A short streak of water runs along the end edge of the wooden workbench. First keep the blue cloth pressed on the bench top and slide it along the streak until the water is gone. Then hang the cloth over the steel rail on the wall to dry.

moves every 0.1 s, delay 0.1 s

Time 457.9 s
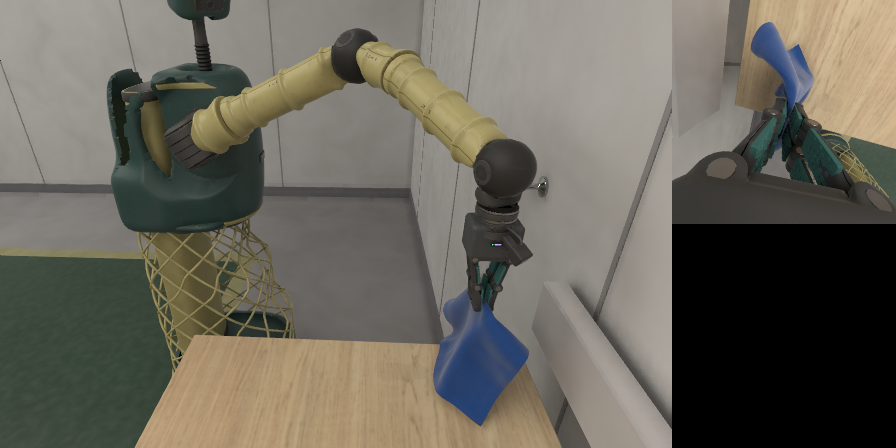C527 R560610394500600500400500506007e510523500

hold
hold
hold
hold
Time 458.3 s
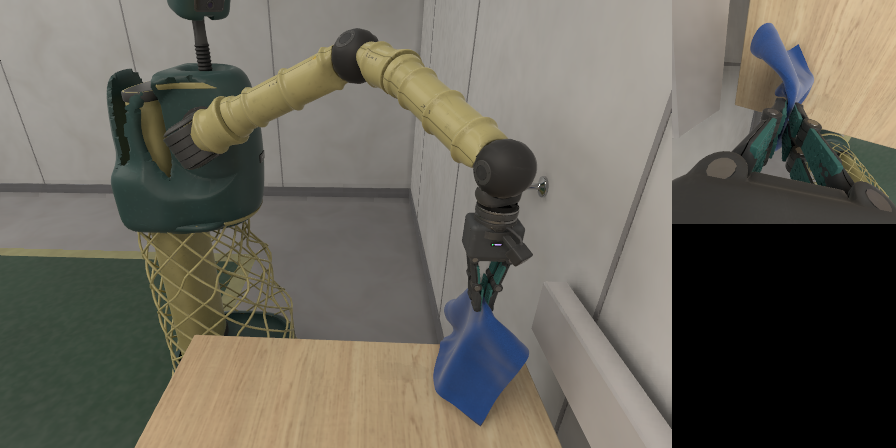C527 R560610394500600500400500506007e510523500

hold
hold
hold
hold
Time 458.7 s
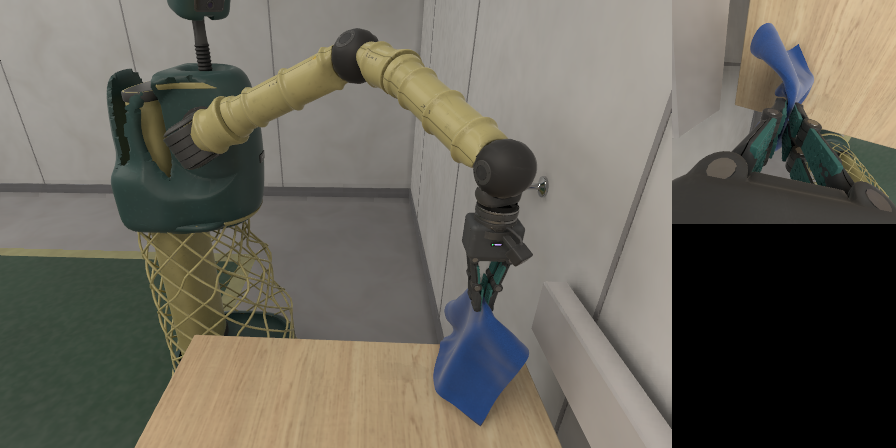C527 R560610394500600500400500506007e510523500

hold
hold
hold
hold
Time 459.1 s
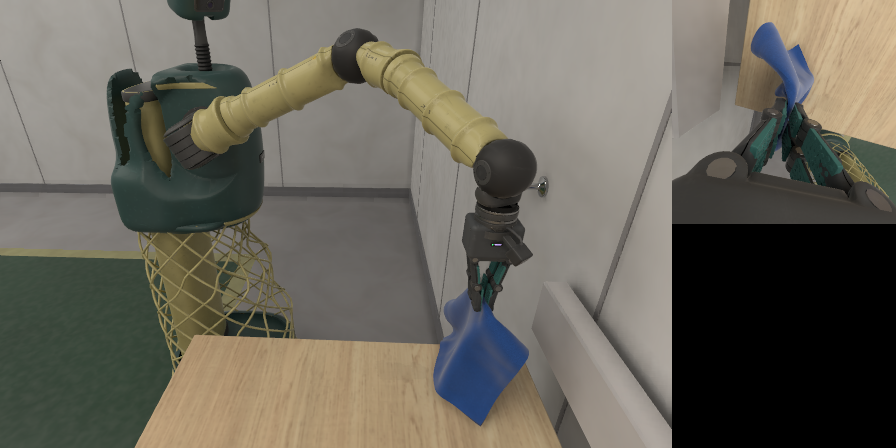C527 R560610394500600500400500506007e510523500

hold
hold
hold
hold
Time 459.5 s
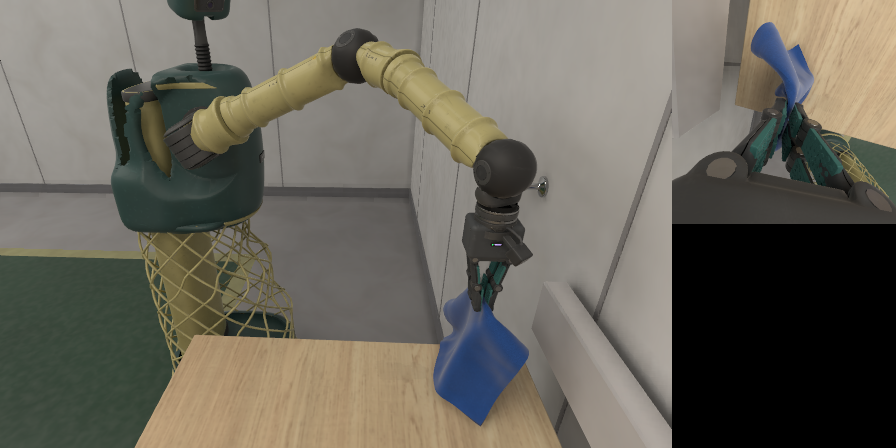C527 R560610394500600500400500506007e510523500

hold
hold
hold
hold
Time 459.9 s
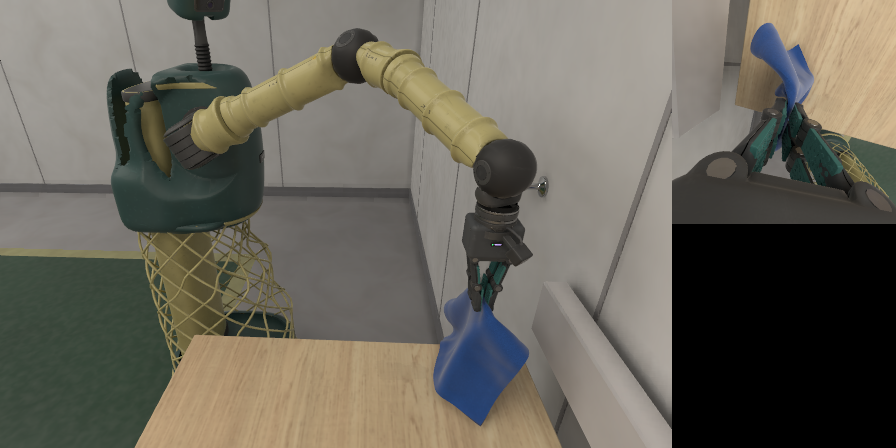C527 R560610394500600500400500506007e510523500

hold
hold
hold
Re496494497
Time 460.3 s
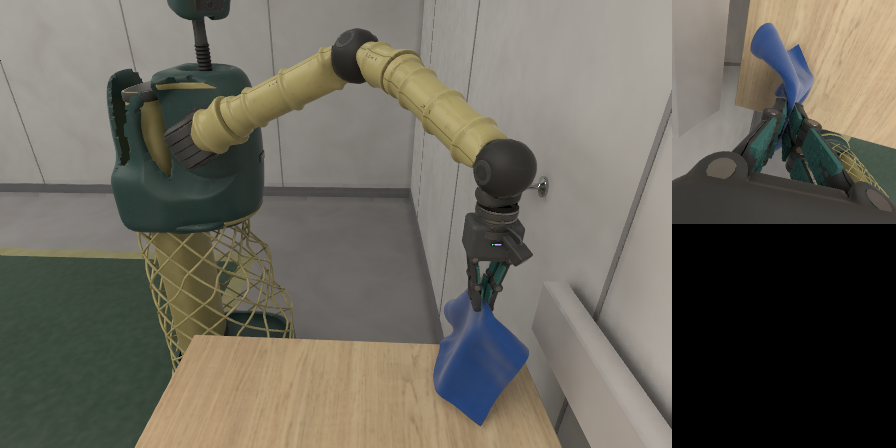C527 R560610394500600500400500506007e510523500

R499499501e488484490
Re483478484
Re481478482
Re480479481
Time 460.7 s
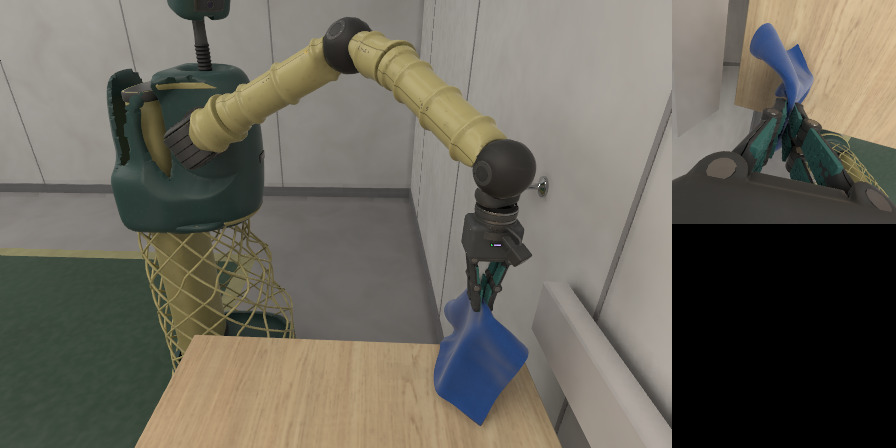C527 R560610394500600500400500506007e504515494

Re480481480
Re479483479
Re479485478
Re479487478
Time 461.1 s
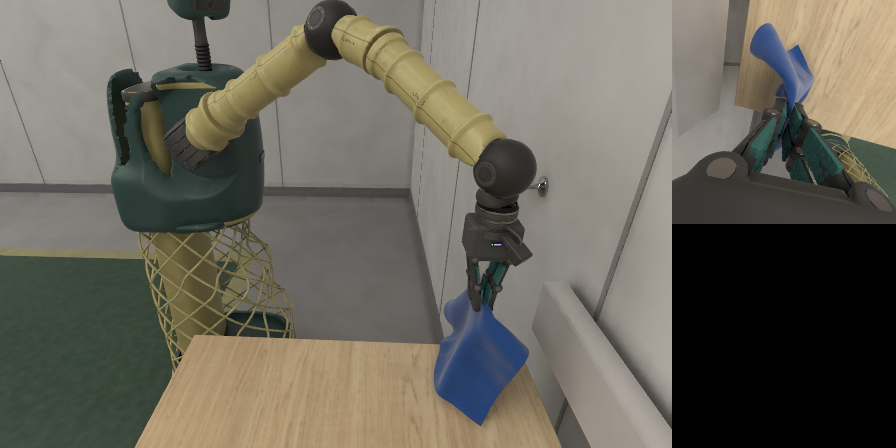C527 R560610394500600500400499506007e495508485

Re479488477
Re479490477
Re479492477
Re479494476
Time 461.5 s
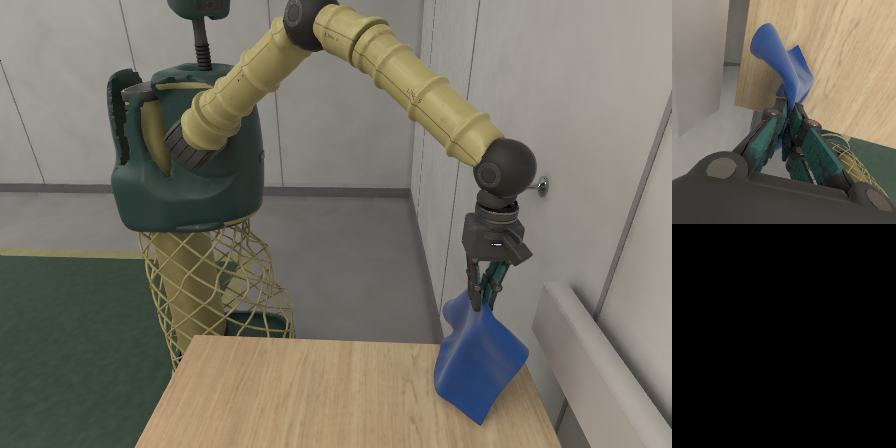C527 R560610394500600500400500506007e485503475

Re479496476
Re479498476
Re479500475
R500499501e480501475
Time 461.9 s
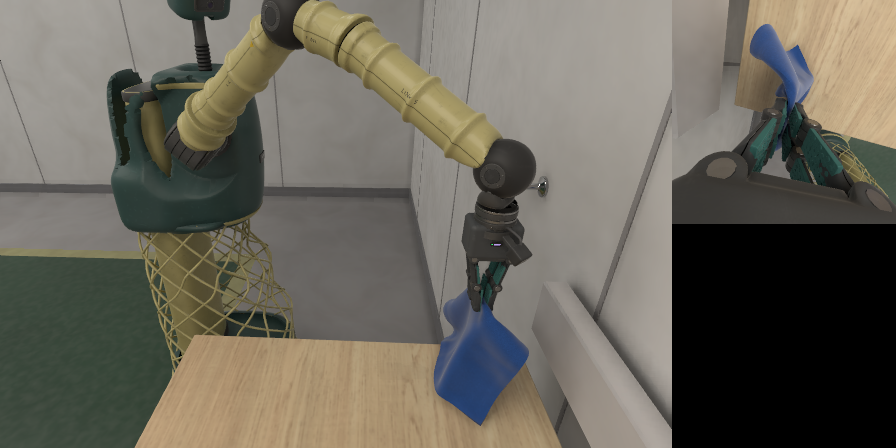C527 R560610394500600500400500506007e476502464

Re480503475
Re480504476
Re480506475
Re480508475
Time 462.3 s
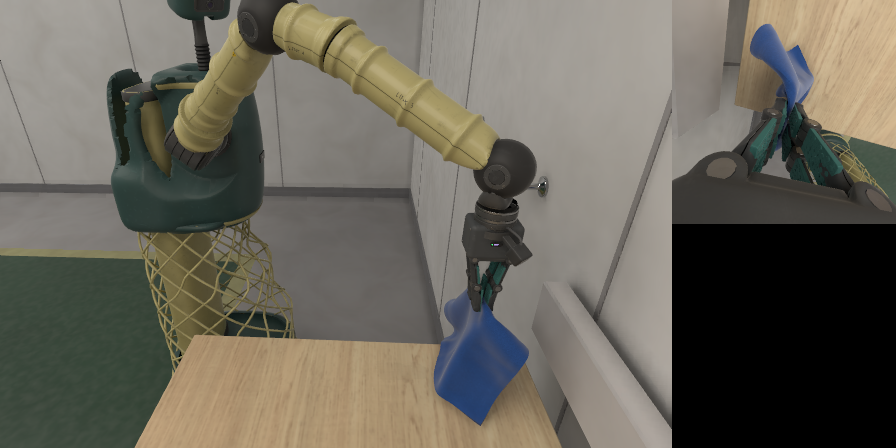C527 R560610394500600500400500506007e467504453

Re481510476
Re482512476
Re482513476
Re482515476
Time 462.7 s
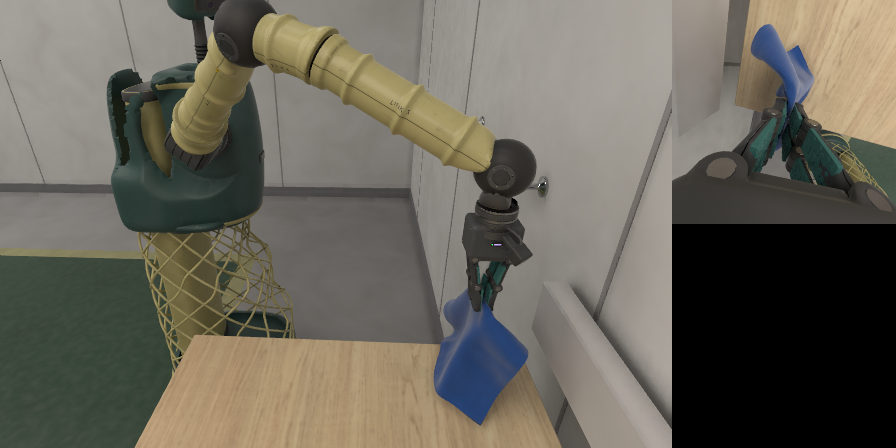C527 R560610394500600500400500506007e459509443

Re483517476
Re484519477
Re485520478
Re486521479
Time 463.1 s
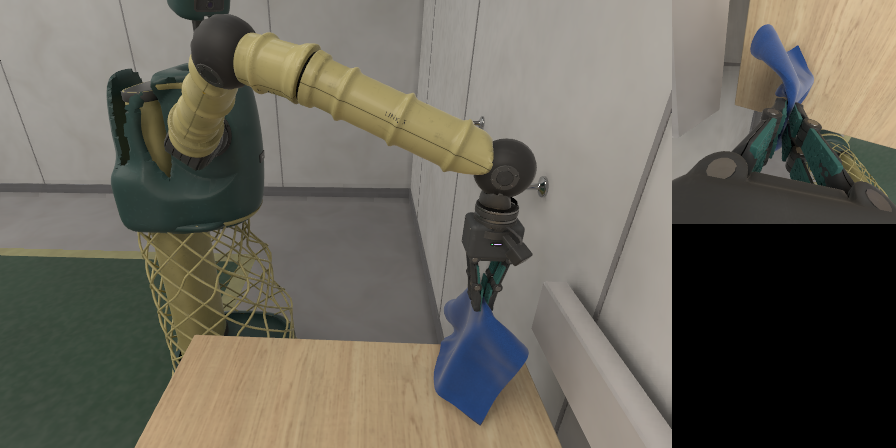C527 R560610394500600500400500506007e452517433

Re487523480
Re488524481
Re489524482
Re491524484
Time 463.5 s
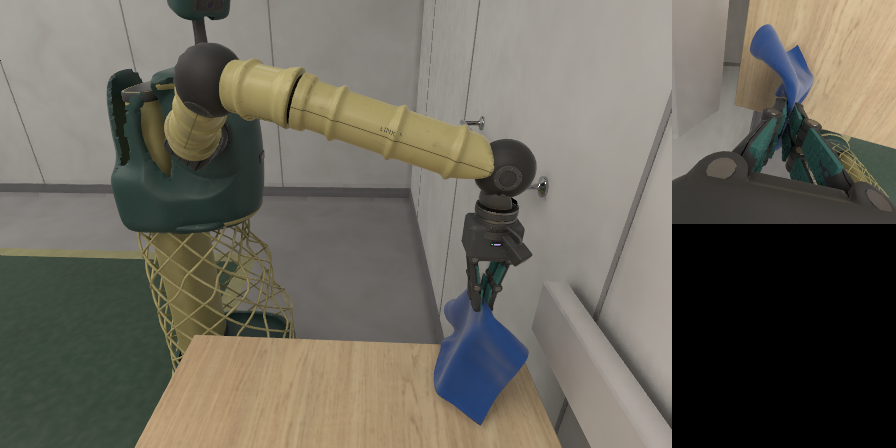C527 R560610394500600500400500506007e446527424

Re492525485
Re493524487
R500496502e496515492
R501491502e498504498
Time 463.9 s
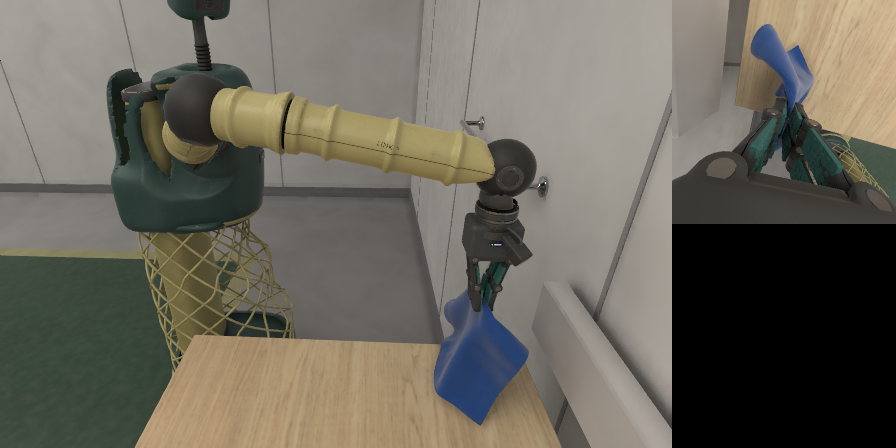C527 R560610394500600500400500506007e444536419

R500487503
R500485503
R500482504
R500480506
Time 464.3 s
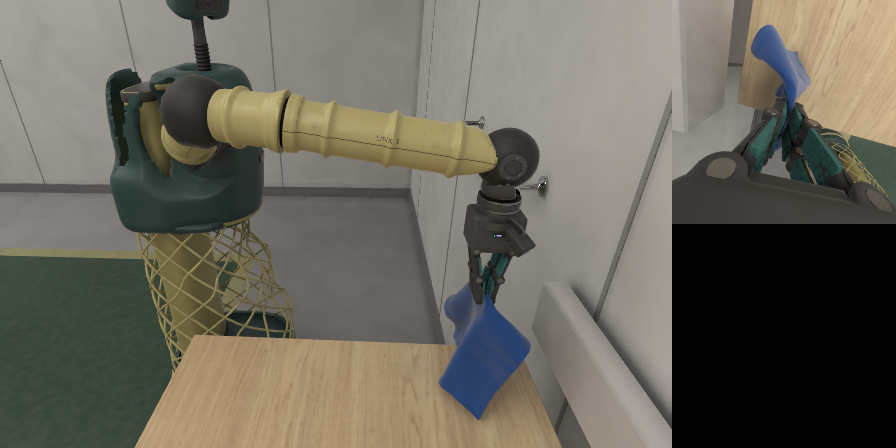C527 R560604393500600501400500506007e443534420

R499478507
R500477507
R500476508500500500500e500498501
R501475509500500499500
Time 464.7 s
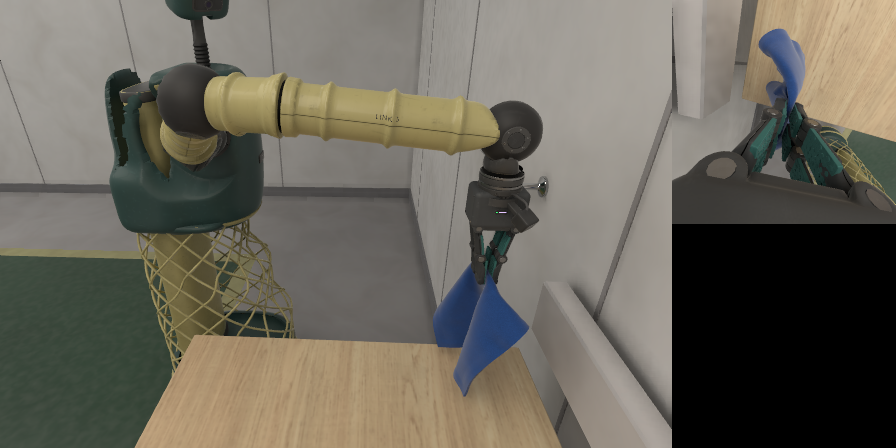C527 R560594396500600500400500506007e442530421

R501474509500500498500
R501472510500500498500
R501472511500500497500
R502473512500500497500
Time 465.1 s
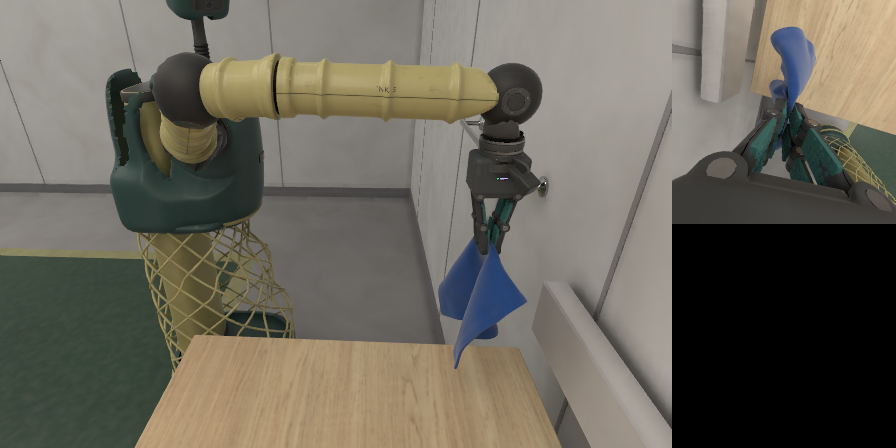C527 R561582400504600500400504506007e440526422

R502472515500500496500e494494501
R502471519500500496500e493494501
R502471520500500496500e494491502
R503470522500500496500e495488504
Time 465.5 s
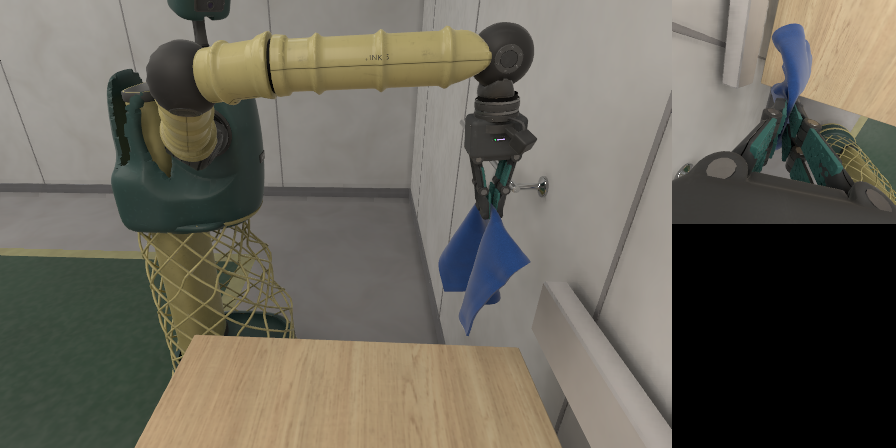C527 R562569408510600500401510506007e438522423

R504470526500500496500e495488505
R505471529500500495500e496488506
R505471532499500495500e496488506
R505471535499500495500e497487507
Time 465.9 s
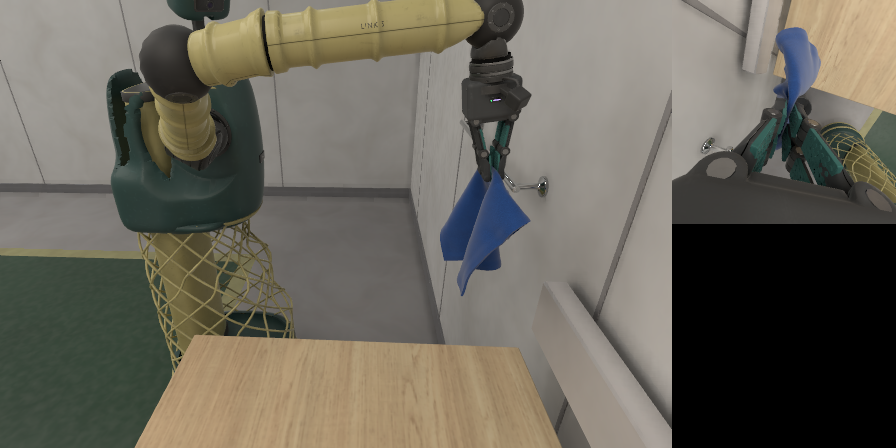C527 R564558418516599499401516506007e436518425

R506472535500500495500e498487507
R507474534500500495500e500488508
R507477535500500495500e501491506
R507477539500500495500e502493505
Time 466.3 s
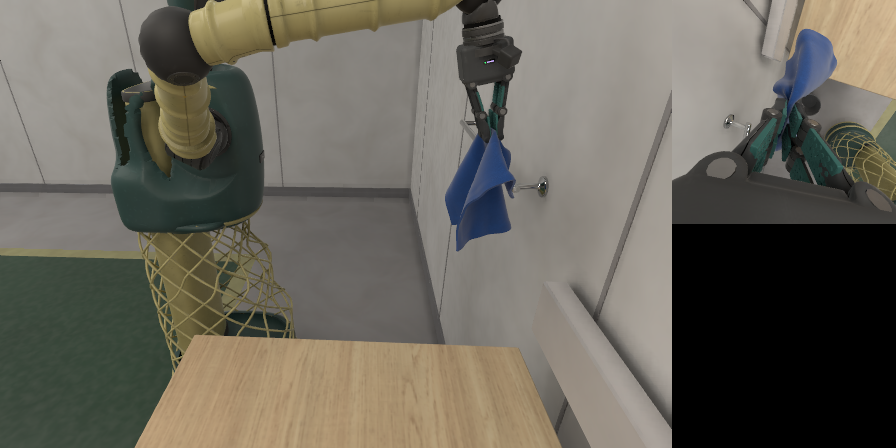C527 R568545436523597498403523506007e436511429

R507478539500500495500e502491507
R506478539500500495500e501488509
R507480539500500495500e502487510
R509484539500499495500e504488511
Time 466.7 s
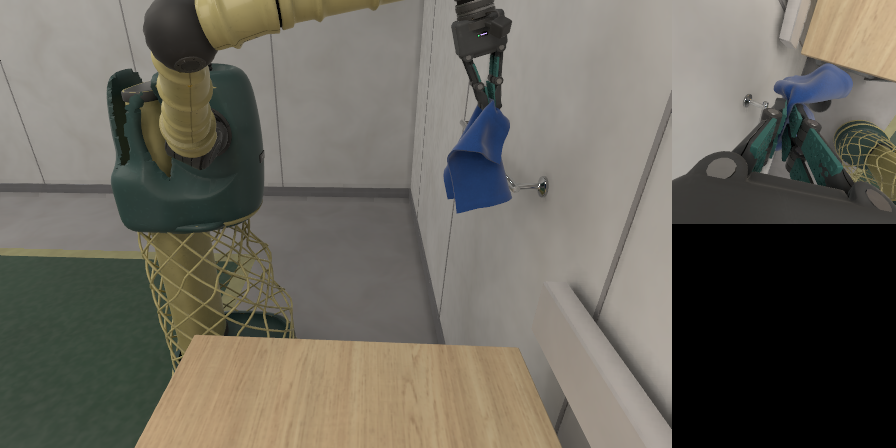C527 R571536453530595498405530507007e437505434

R510486539500499494500e505488512
R509486540500500494500e504488512
R508487539500500495500e505488512
R509488538500500495500e506489512
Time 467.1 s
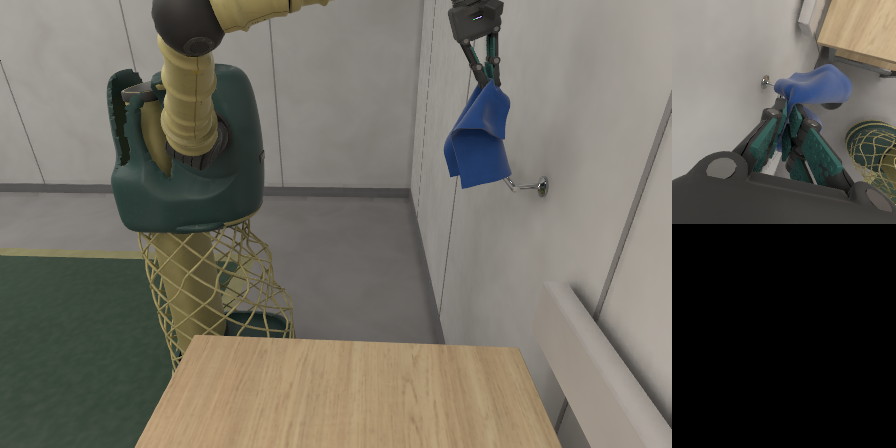C527 R575530470537593497407537506007e440500439

R510490539500500495500e507489514
R510492539501500495500e507489514
R510492537500500495500e507489514
R509493535500500495500e508490514
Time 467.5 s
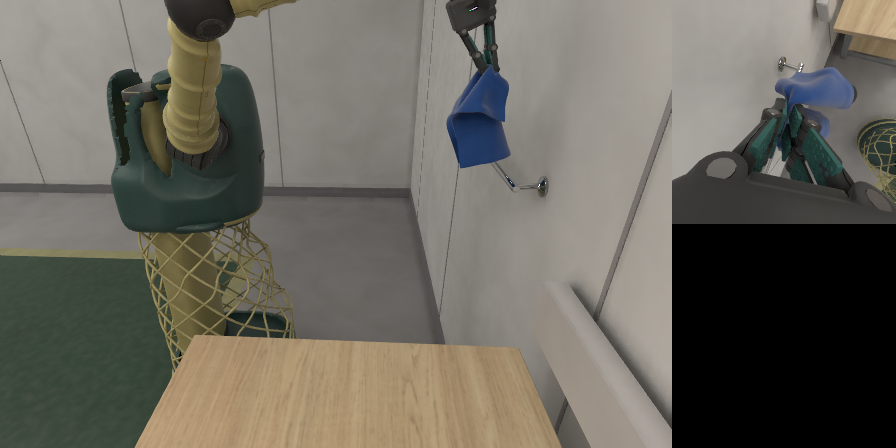C527 R580526486543590497410543506007e444494446

R509494534500499496500e507491514
R508494532500499496500e507491513
R508495531500500495500e506492513
R508496530500500496500e507492514
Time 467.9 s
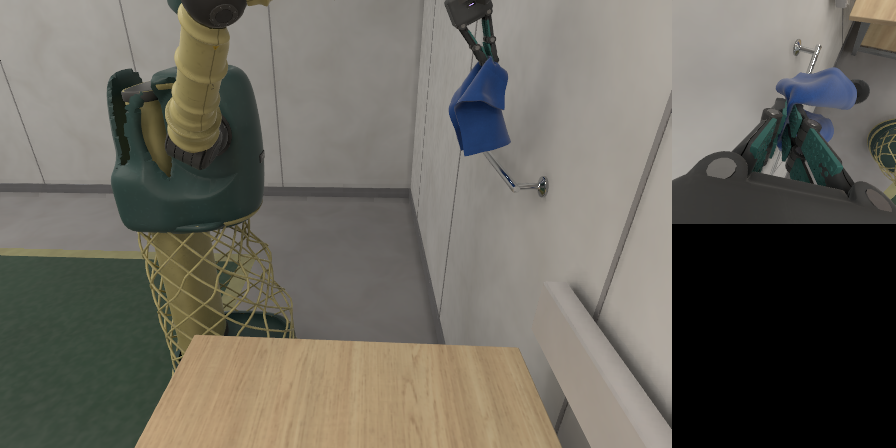C527 R584524501548588497413548506007e448490453

R508497528500500496500e507492514
R509498527500500496500e507493513
R508499524500500496500e507495511
R507499522500500497500
